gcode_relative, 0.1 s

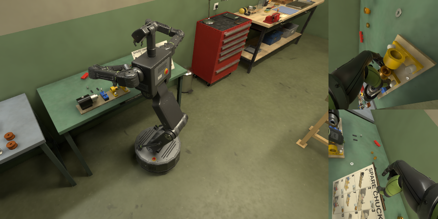R 402 -319 1154, 1 0 -100, 87 50 1, 23, tips 15 21 124, 15 73 125, 6 43 74, -10 40 66, -21 39 59. L 390 64 909, 0 61 -79, -92 30 24, 51, tips 15 -13 124, 24 -79 126, 6 -79 126, -10 -40 62, -22 -39 56. Base. Camera -697 975 1980, 37 -60 -71, -85 -53 0

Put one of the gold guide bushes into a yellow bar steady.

T1 G91 G1 X0.0 Y0.0 Z0.0 A0.0 B0.0 C0.0 S22.6
T2 G91 G1 X-0.8 Y-2.1 Z0.4 A-3.6 B0.0 C-1.1 S50.9
